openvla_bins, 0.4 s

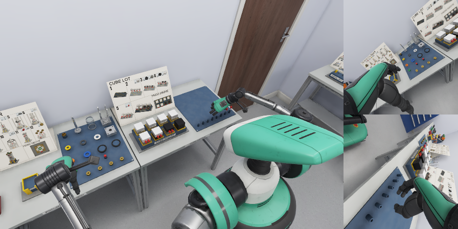R 294 -20 1316, -13 24 96, -86 46 -23, 25, tips 15 27 124, 24 67 125, 6 67 125, -10 41 66, -22 39 60. L -350 222 705, -6 69 72, 51 64 -57, 96, tips 15 12 123, 21 -106 124, 4 -106 125, -13 -107 122, -28 -104 102. Base. Camera 1017, 6 -69 -72

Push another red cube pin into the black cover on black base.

175 103 150 77 142 152 67 128 128 128 128 128 128 128 128 128 128 128 128 128 128 128 128 128 128 128 128 128 255 128 128 128 128 128 128 128 128 128 128 128 128 128 128 128 128 128 128
